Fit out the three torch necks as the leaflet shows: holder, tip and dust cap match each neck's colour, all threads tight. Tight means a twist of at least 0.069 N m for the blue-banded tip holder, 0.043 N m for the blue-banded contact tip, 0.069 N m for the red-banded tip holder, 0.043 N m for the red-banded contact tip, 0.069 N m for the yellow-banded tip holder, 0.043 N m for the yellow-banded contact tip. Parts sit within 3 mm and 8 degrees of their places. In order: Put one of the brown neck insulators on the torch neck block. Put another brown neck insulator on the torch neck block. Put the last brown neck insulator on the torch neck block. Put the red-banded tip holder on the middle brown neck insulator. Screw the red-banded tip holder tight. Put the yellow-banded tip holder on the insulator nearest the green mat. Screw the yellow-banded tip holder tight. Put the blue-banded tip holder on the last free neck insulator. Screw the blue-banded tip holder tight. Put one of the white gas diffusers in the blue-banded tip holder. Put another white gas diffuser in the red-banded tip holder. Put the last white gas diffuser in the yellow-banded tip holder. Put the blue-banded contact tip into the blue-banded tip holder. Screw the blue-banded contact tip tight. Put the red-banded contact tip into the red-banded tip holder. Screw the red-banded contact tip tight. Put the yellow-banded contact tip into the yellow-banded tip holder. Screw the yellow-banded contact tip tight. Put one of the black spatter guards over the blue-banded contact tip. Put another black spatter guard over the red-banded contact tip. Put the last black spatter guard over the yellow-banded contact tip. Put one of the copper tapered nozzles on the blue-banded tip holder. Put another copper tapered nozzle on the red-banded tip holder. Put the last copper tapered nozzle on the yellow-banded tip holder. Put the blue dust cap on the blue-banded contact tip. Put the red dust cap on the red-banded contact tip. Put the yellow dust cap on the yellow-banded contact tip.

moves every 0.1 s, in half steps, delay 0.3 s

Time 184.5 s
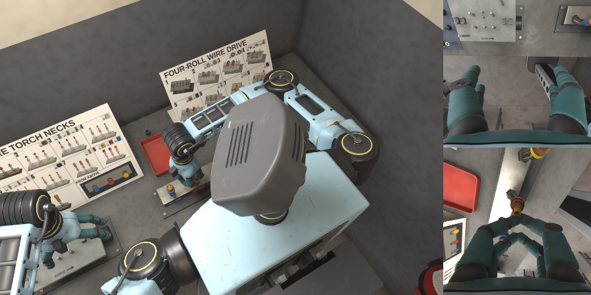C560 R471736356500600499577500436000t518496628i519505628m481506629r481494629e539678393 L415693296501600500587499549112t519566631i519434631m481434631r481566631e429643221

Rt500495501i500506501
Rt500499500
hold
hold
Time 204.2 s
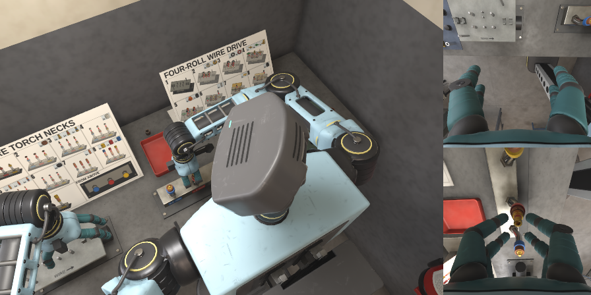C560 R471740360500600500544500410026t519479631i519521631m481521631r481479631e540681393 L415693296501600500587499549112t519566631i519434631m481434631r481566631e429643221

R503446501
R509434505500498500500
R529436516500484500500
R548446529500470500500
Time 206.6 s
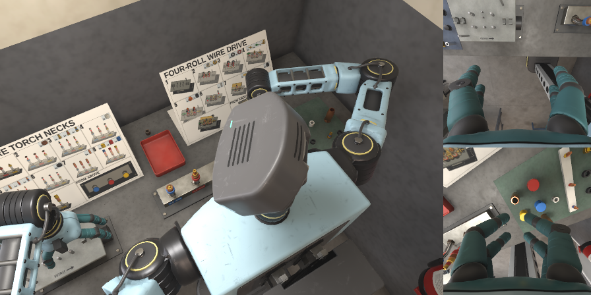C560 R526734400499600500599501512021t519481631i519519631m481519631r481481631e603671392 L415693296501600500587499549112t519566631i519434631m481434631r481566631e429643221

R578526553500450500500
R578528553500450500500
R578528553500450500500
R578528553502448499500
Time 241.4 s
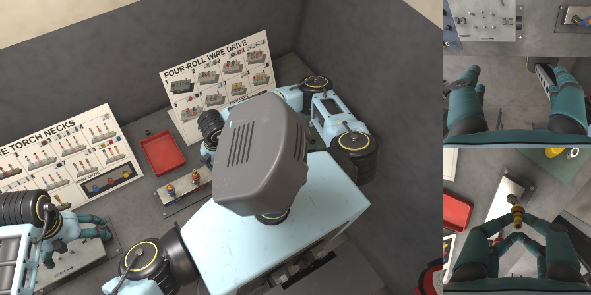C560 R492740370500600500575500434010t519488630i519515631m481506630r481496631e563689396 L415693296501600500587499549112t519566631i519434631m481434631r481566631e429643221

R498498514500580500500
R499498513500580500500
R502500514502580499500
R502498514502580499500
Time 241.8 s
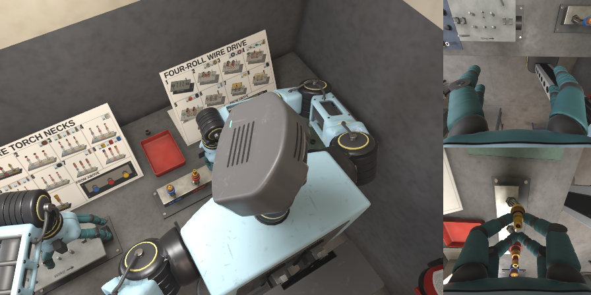C560 R491740372500600500538500408010t519488630i519515631m481506630r481496631e563692395 L415693296501600500587499549112t519566631i519434631m481434631r481566631e429643221

R504498514502580499500
R506498515500580500500
R508498514500580500500
R508498514500580500500
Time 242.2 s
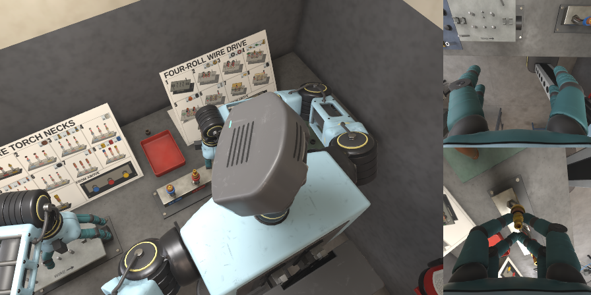C560 R491740374501600500494500400010t519488630i519515631m481506630r481496631e564694394 L415693296501600500587499549112t519566631i519434631m481434631r481566631e429643221

R509498511502580499500
R511498510502580499500
R510498509500566500500
R507498506500542500500
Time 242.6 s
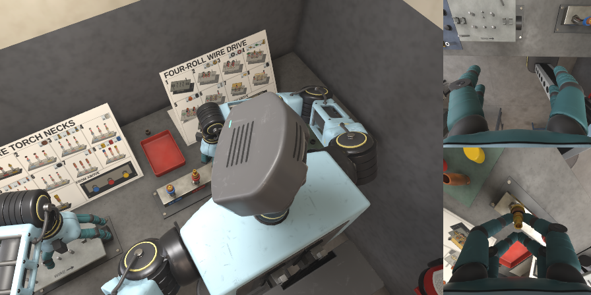C560 R491740375501600500456500410010t519488630i519515631m481506630r481496631e565696393 L415693296501600500587499549112t519566631i519434631m481434631r481566631e429643221

hold
Rt500518491i500469481
hold
hold
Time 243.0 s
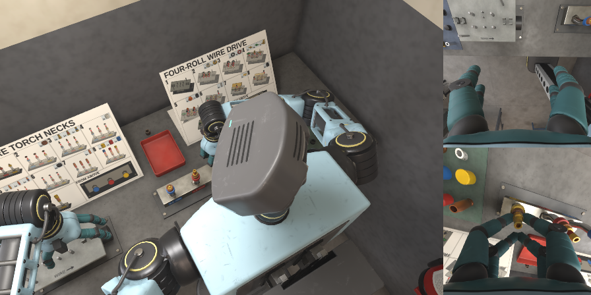C560 R492740377501600500428500431010t519488630i519515631m481506630r481496631e566698392 L415693296501600500587499549112t519566631i519434631m481434631r481566631e429643221

Rt500514494i500475487m500478487r500523486
Rt500505498i500491497m500492496r500508496
Rt500499500i500501500m500501500r500499500
Rt500497500i500503500m500503500r500497500
R503498501t500495500i500505500m500505500r500495500
Rt500489500i500509499m500512500r500485500
Rt500492501m500512500
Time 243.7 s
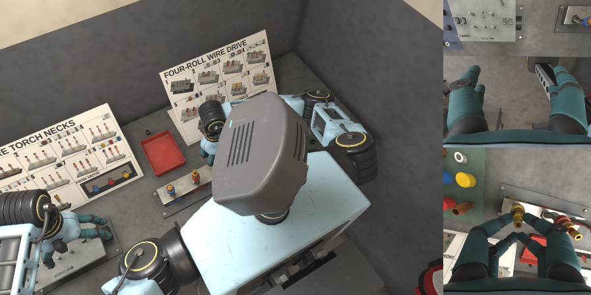C560 R492740377501600500428500431014t519486630i519517631m481508631r481494631e566698392 L415693296501600500587499549112t519566631i519434631m481434631r481566631e429643221

Rt500497501i500502500
Ri500498500
Rt500501500
Rr500499500
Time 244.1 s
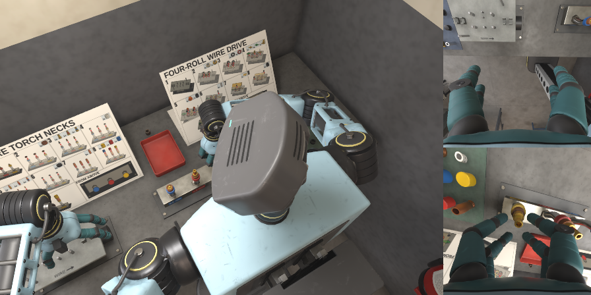C560 R492740377501600500428501431030t519478631i519524631m481520631r481480631e566698392 L415693296501600500587499549112t519566631i519434631m481434631r481566631e429643221

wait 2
R501498497501482502500
R499500494501462502500
R495500489500432500500
R494500487500410500500
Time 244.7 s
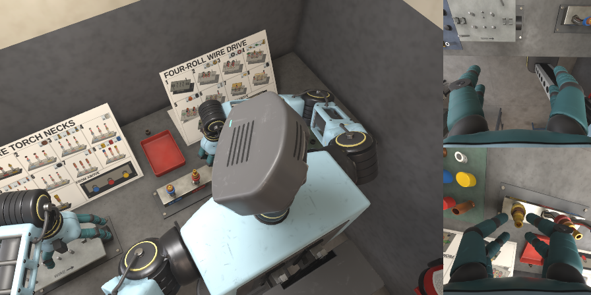C560 R492740377501600500428501431027t519479631i519522631m481521631r481479631e566697392 L415693296501600500587499549112t519566631i519434631m481434631r481566631e429643221

R495500483500394500500
R496498482500388500500
R500500480500386500500
R500498480500386500500
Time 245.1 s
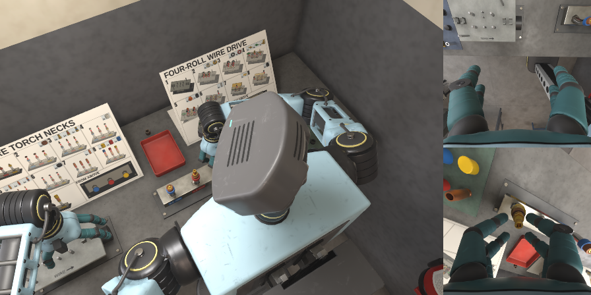C560 R491740375501600500465500406027t519479631i519522631m481521631r481479631e564695394 L415693296501600500587499549112t519566631i519434631m481434631r481566631e429643221

R505498481500386500500
R507498482500386500500
R512500484498386501500
R515500485498386501500
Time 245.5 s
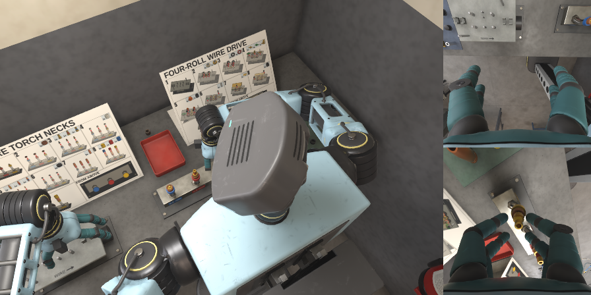C560 R490740372501600501528501404027t519479631i519522631m481521631r481479631e563692395 L415693296501600500587499549112t519566631i519434631m481434631r481566631e429643221

R516500486500386500500
R517500488500386500500
R519500489500386500500
R521500493500386500500
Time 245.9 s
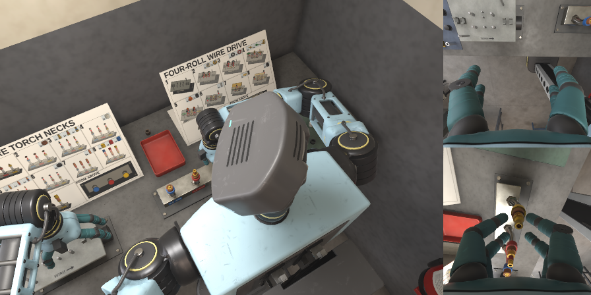C560 R492740370500600501579500439027t519479631i519522631m481521631r481479631e564689396 L415693296501600500587499549112t519566631i519434631m481434631r481566631e429643221

R522500495500386500500
R522498499500386500500
R521498502500386500500
R520498506500386500500
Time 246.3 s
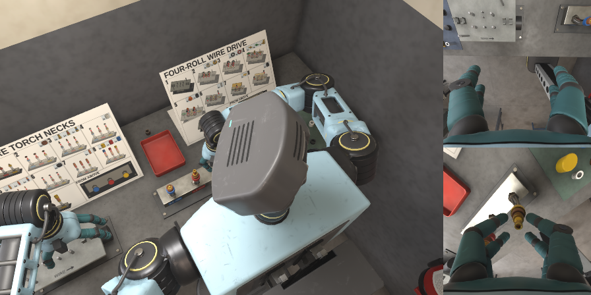C560 R494740368500600501600500491027t519479631i519522631m481521631r481479631e565686398 L415693296501600500587499549112t519566631i519434631m481434631r481566631e429643221

R519500509500386500500
R518500512500386500500
R515498513500386500500
R513498514499384498500
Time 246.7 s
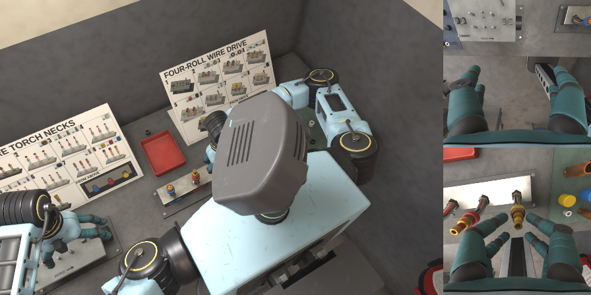C560 R497740369500600501586500552027t519479631i519522631m481521631r481479631e568682399 L415693296501600500587499549112t519566631i519434631m481434631r481566631e429643221

R509498516500384500500
R507498516500386500500
R505498517500386500500
R503496516500386500500
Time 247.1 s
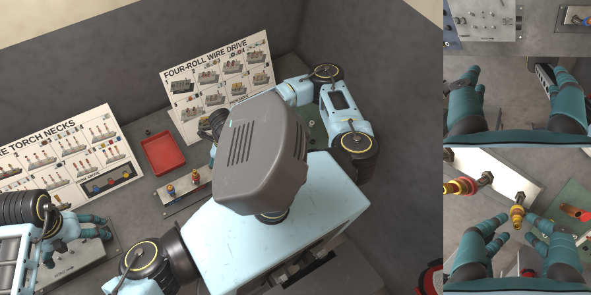C560 R499740371500600500538500593027t519479631i519522631m481521631r481479631e570679400 L415693296501600500587499549112t519566631i519434631m481434631r481566631e429643221

R501496517500386500500
R496498517500386500500
R494500516500386500500
R489500514500384500500
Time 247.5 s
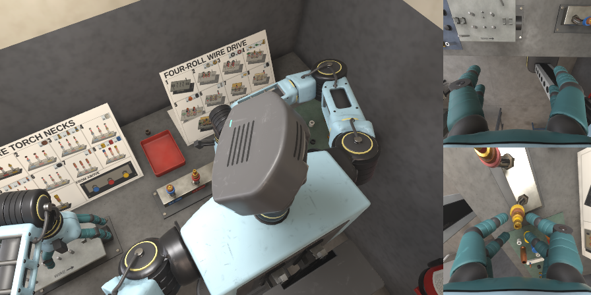C560 R500739374500600500468500595027t519479631i519522631m481521631r481479631e571676400 L415693296501600500587499549112t519566631i519434631m481434631r481566631e429643221

R488500512500384500500
R487500510500388500500
R488498507500404500500e486484502
R491498504500424500500e486484502
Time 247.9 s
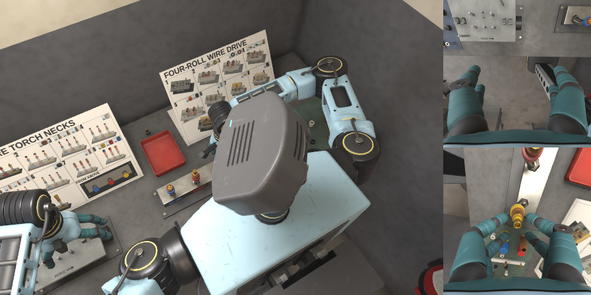C560 R498740377500600500417500556027t519479631i519522631m481521631r481479631e570674401 L415693296501600500587499549112t519566631i519434631m481434631r481566631e429643221

R495498502500452500500
R500500500
hold
hold
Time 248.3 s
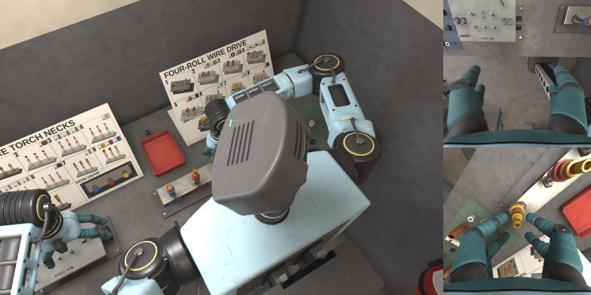C560 R496740378501600500401501516027t519479631i519522631m481521631r481479631e568672401 L415693296501600500587499549112t519566631i519434631m481434631r481566631e429643221

hold
hold
R504500498
hold
Rt500505500i500496500m500496500r500506500
